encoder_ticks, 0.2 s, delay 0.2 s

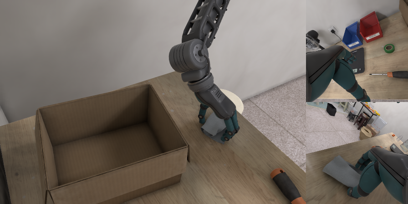R joints -10 69 -16 98 -76 68 84, 342 -391 21, -1 1 -100, -7 100 1, 60, tips 15 9 124, 21 84 126, 4 84 125, -13 85 121. L joints 17 -6 -52 122 -21 -113 41, 385 -54 224, 0 0 -100, -100 0 0, 96, tips 15 12 123, 21 -106 124, 4 -106 125, -13 -107 122. Torso joints 412. Base. Camera 844 -250 554, -59 -43 -68, -62 78 5
1932,2828,1870,3161,1189,2819,3006,60,15,9,124,21,84,126,4,84,125,-13,85,121,2242,1981,1454,3440,1810,764,2519,96,15,12,123,21,-106,124,4,-106,125,-13,-107,122,412,0,0,2048

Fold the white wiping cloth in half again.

1937,2822,1858,3166,1168,2808,3018,50,15,15,124,21,80,126,4,79,125,-13,80,121,2241,1981,1454,3440,1810,764,2519,96,15,12,123,21,-106,124,4,-106,125,-13,-107,122,412,0,0,2048
